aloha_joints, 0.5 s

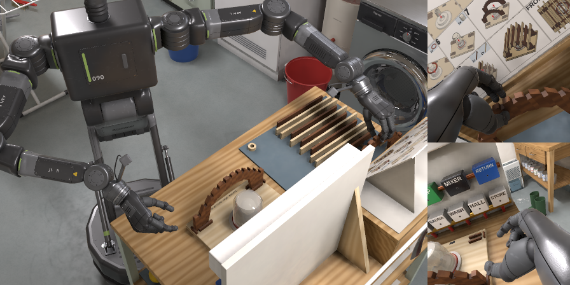R joints 78 27 -93 93 32 -28 120, 556 77 1009, 4 82 -57, 100 -5 0, 30, tips 15 16 124, 15 78 126, 7 44 74, -10 40 66, -21 39 60. L joints 79 91 -93 64 110 -20 -16, 436 758 1007, 32 13 -94, -87 -36 -34, 22, tips 15 -29 124, 24 -66 125, 7 -66 125, -10 -40 66, -22 -40 60. Torso joints 345. Base. Camera 1331 5 2107, -67 17 -72, 27 96 -2
[1.371, 1.594, -1.617, 1.120, 1.925, -0.357, -0.276, 0.23, 0.015, -0.029, 0.124, 0.024, -0.066, 0.125, 0.007, -0.066, 0.125, -0.010, -0.040, 0.066, -0.022, -0.040, 0.060, 1.355, 0.472, -1.628, 1.616, 0.562, -0.492, 2.096, 0.32, 0.015, 0.016, 0.124, 0.015, 0.078, 0.126, 0.007, 0.044, 0.074, -0.010, 0.040, 0.066, -0.021, 0.039, 0.060, 0.345, 0.000, 0.000, 0.000]

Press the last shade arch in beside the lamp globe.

[1.354, 1.587, -1.632, 1.115, 1.966, -0.329, -0.304, 0.23, 0.015, -0.028, 0.124, 0.023, -0.065, 0.125, 0.007, -0.066, 0.125, -0.010, -0.040, 0.066, -0.022, -0.040, 0.059, 1.355, 0.472, -1.628, 1.616, 0.562, -0.492, 2.096, 0.32, 0.015, 0.016, 0.124, 0.015, 0.079, 0.126, 0.007, 0.044, 0.074, -0.010, 0.040, 0.066, -0.021, 0.039, 0.060, 0.345, 0.000, 0.000, 0.000]
